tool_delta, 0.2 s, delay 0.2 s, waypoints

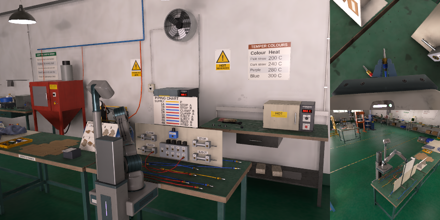R -377 710 2344, -17 86 47, 95 0 33, 14. Base. Camera 1625, 0 16 99, 100 3 0

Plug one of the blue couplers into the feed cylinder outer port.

R479521491483500528486 B500500500
